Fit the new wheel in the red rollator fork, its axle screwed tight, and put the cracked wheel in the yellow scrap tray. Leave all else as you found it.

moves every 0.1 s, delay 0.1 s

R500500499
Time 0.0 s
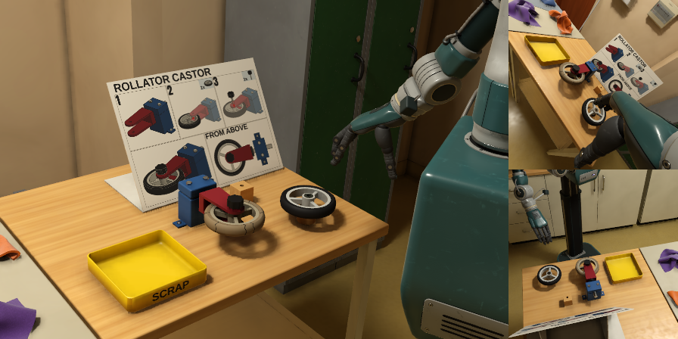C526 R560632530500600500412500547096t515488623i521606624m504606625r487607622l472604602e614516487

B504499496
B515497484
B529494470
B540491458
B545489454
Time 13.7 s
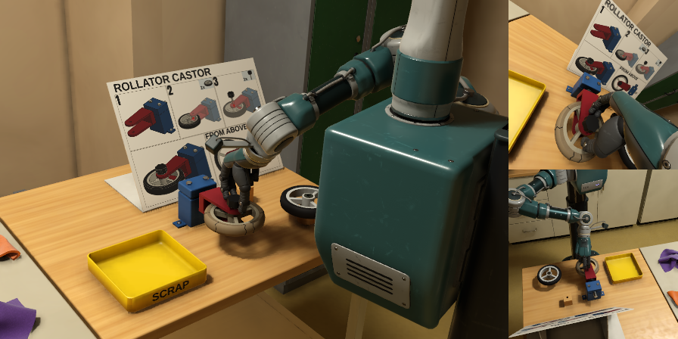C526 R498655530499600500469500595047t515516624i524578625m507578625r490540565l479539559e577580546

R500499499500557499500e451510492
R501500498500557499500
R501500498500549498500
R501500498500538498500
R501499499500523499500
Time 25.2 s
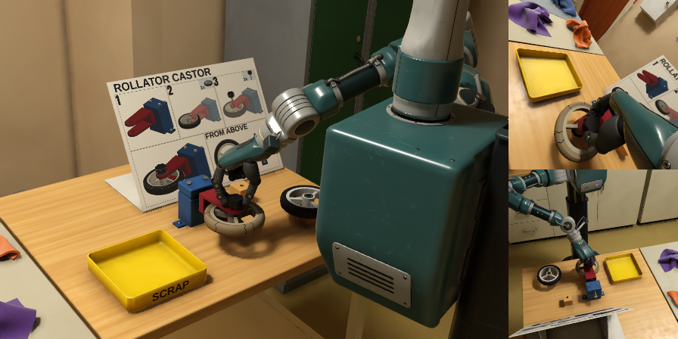C526 R498654530501600501402500522025t513528624i523568625m506567624r490542556l478541551e594571543

R500499496499475500500t507530489e497489498
R500499496500475500500t507529489e498499499
R499499496500475500500e501512502
R499499495499474500500t506529489i498485495m500489496e502522503
R500500495499473499500e499524504
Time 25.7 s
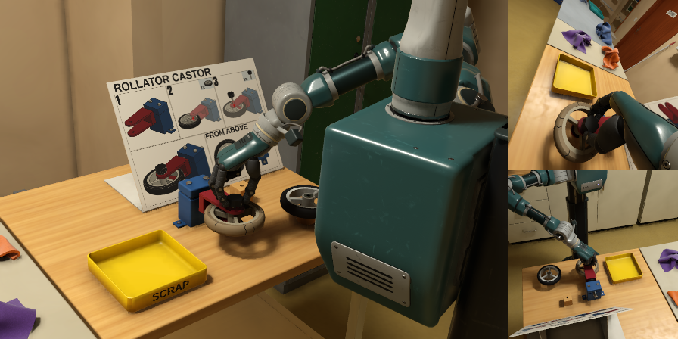C526 R498654531500600501403500476025t515527624i524568625m506566624r490543556l478541551e594570543

R500499494499472499500
R500500494499467499500
R501500494499458500500
R501500494499450499500e464510504
R502500494499446499500e456506502
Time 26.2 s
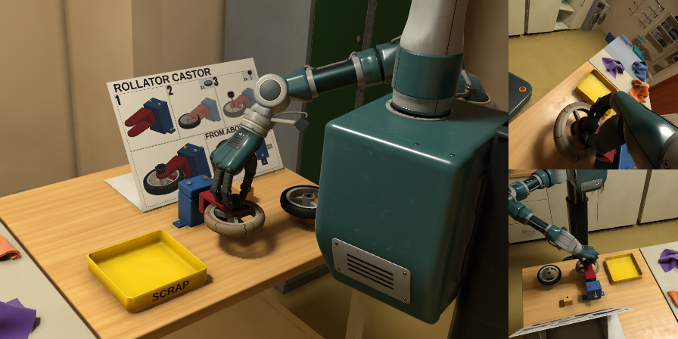C526 R497654531499600501436500423025t515527624i524568625m506566624r490543556l478541551e589578545

R502500494499443499500e450505500
R502500495499442498500e447506497
R502500495499442498500t505531488i498484495e447503494
R503500495500442498500e451501491
R503500495500442498500e456497489
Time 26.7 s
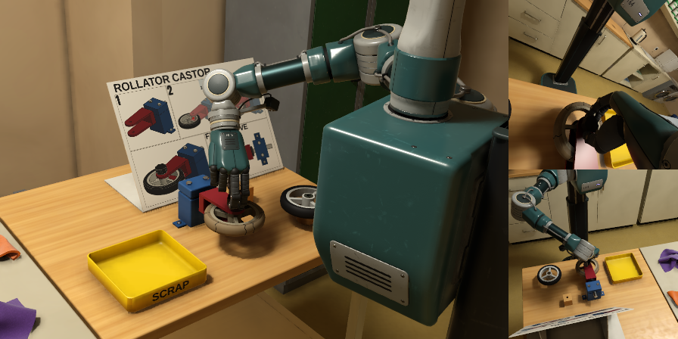C526 R497654530498600500533501405025t516527624i524568625m506566624r490543556l478541551e565580545

R503500495501442498500e462497489
R503500496501442498500t503530488e468496489
R503501497501443498500e474495490
R503500497501447498500e483494493
R502500498501458498500e489495495
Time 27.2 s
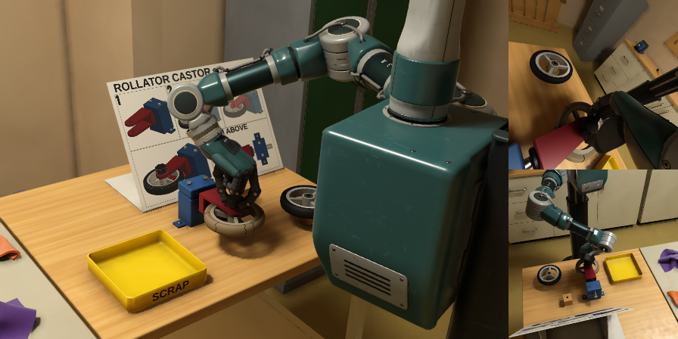C526 R497654530498600500598502480025t516527624i525567625m506565624r490543556l478541551e548577541

R502501498501471498500e494496497
R502500498500486498500
hold
R502500498501499499500
hold
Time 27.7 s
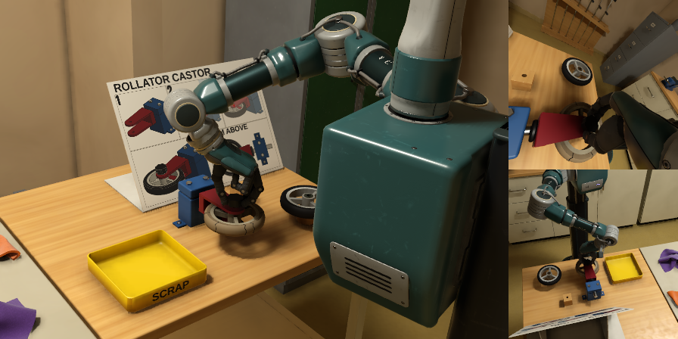C526 R498654530499600499599501515025t516527624i525567625m506566624r490543556l478541551e545575540

hold
R502500498500501499500t501519495i498490498m500494498
Rt500503500i500498500m500499500
Rt500499500i500501500m500501500
R501500498501505499500t500499500i500502500m500502500
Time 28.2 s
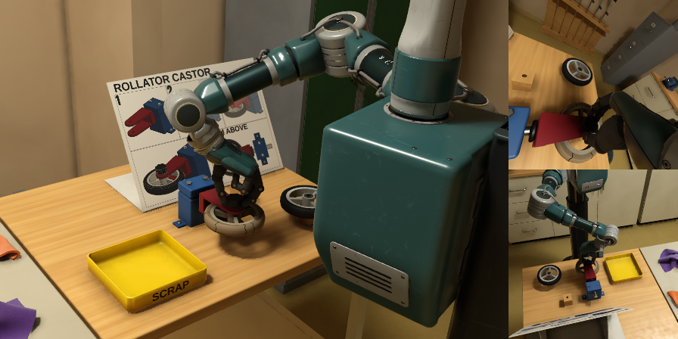C526 R498654530499600500599501516027t516525624i525568625m506566624r490543556l478541551e545575540

R501501498500525499500t500499499i500503500m500502500
R501500499500545500500t500499499i500503500m500503500e507510504
R501500500500555500500t500492500i500507500m500508501r500498502l500499501e513509506
R501499499500557500500t500490500i499508500m500509501r500499504l500499503e520509508
R501499498500557500500t500492500i499505500r500498507l501497504e526507509
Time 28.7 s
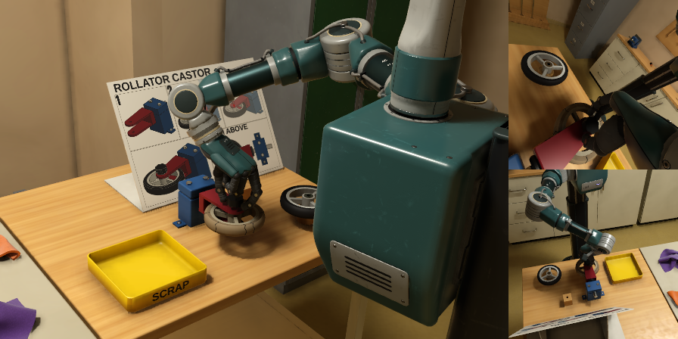C526 R498654530499600500588501453039t516520624i525574625m506572625r490542557l478541551e548578541

R501499497499557500500t499498500l501499505e532506510
R500498498499558500500e539505510
R501498498499558500500m500501500r500500502l500500502e545503509
R501499498499557500500r500500502l500500502e549502507
R501499497500557500500e550500504
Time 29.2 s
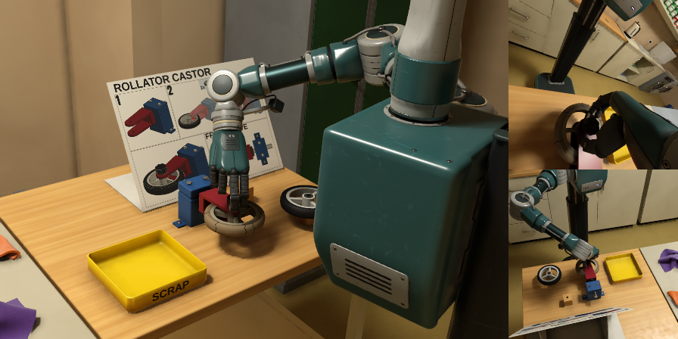C526 R498654530500600500504500400047t515515624i524578625m506577625r490541563l479539557e567580545

R501500497500558500500r500500502l500500502e550496500
R500500497499556501500e547495497
R500499498499549501500r500499501
R500498498500542500500
R500499498500538500500
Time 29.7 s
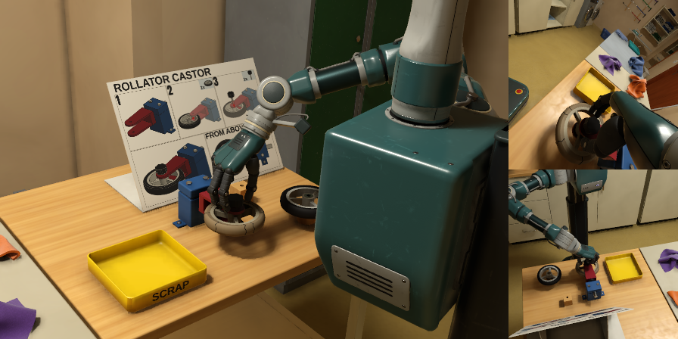C526 R498654530500600500420500440047t515515624i524578625m506578625r490540566l479539559e590578545

R500499498500534501500
R501499497500531501500e512496498
R501499497500529500500e510506499
R500500497500529500500e508515499
R500501498500533500500e506520500
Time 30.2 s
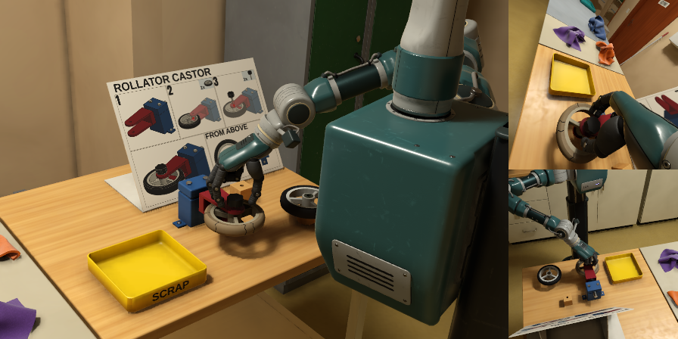C526 R498654530500600500400500495047t515515624i524578625m506578625r490540566l479539559e598576543

R500498499500537500500e499516501
R500498500501539500500e489509503
R499500499501543500500e476507505
R499500499500549500500e463504506
R499500499500554500500e452504506
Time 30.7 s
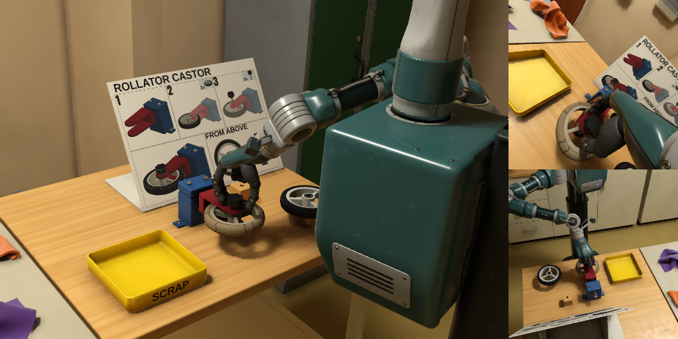C526 R498654530500600499422500562047t515515624i524578625m506578625r490540566l479539559e594583544

R499500499501556500500e444505503
R500499499501557499500e443507499
R500499498500557498500e445509495
R500500497500557498500e449507492
R500501497500556498500e455494491
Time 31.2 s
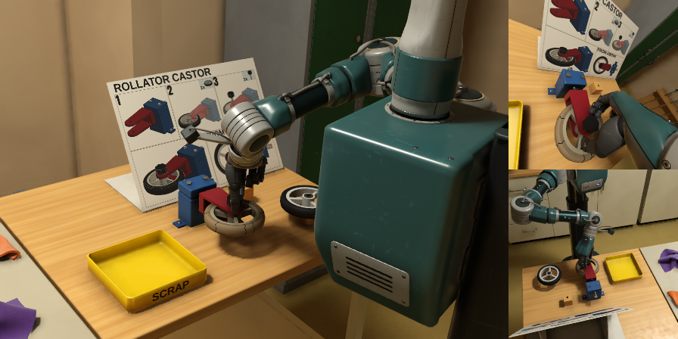C526 R498654530499600499513501599047t515515624i524578625m506578625r490540566l479539559e567586546

R501499498500548499500
R501499499500536499500
R502500499500521499500
R500499499500508499500
R500499498
